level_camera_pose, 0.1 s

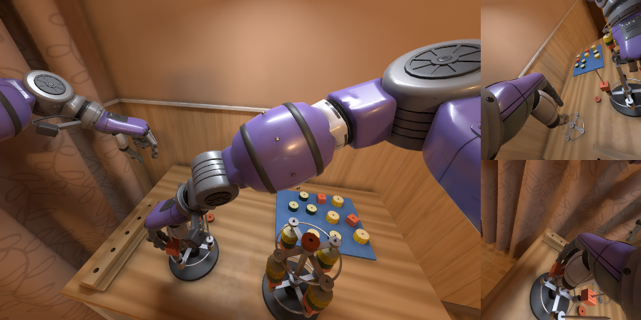R -150 375 214, -2 100 -1, -98 -1 20, 23, tips 15 27 124, 23 66 125, 6 66 125, -10 43 56. L -261 271 407, 10 99 13, -92 14 -36, 10, tips 15 -29 124, 15 -65 125, 7 -43 74, -10 -40 66. Base. Camera 532, 0 57 82, 100 0 0
R463594303498600499402499520023t500500500i500500500m500500500r500500500 L435568352510599513408514464010t500500500i500500500m500500500r500500500 B500500500

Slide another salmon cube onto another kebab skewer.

R463595303498600499402499520009t499508498i500496499m500496499 Lt500501501r500500499
